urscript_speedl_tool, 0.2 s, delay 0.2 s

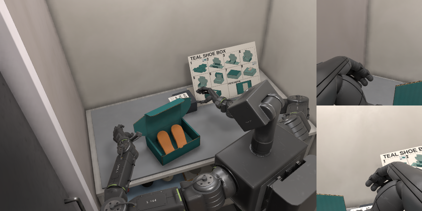R 121 997 1160, -88 40 27, 8 -43 90, 44, tips 12 11 104, 18 68 105, 3 68 105, -10 68 102, -23 70 92. L -238 998 948, 23 61 76, 81 31 -50, 44, tips 13 -11 104, 18 -67 106, 3 -67 105, -10 -68 103, -23 -69 92. Base. Camera 1203, -6 67 74, 100 9 0

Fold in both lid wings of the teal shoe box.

speedl(in_tool([0.020, -0.019, 0.045, 0.00, 0.00, 0.00]), a=5) # right
rq_move(116) # right
set_thumb([0.000, 0.000, 0.000]) # right
set_index([0.000, 0.000, 0.000]) # right
set_middle([0.000, 0.000, 0.000]) # right
set_ring([0.000, 0.000, 0.000]) # right
set_little([0.000, 0.000, 0.000]) # right
speedl(in_tool([0.022, 0.012, 0.033, 0.21, 0.17, -0.03]), a=5) # left
rq_move(118) # left
set_thumb([0.000, 0.000, 0.000]) # left
set_index([0.000, 0.000, 0.000]) # left
set_middle([0.000, 0.000, 0.000]) # left
set_ring([0.000, 0.000, 0.000]) # left
set_little([0.000, 0.000, 0.000]) # left
set_base([0.000, 0.000, 0.00])
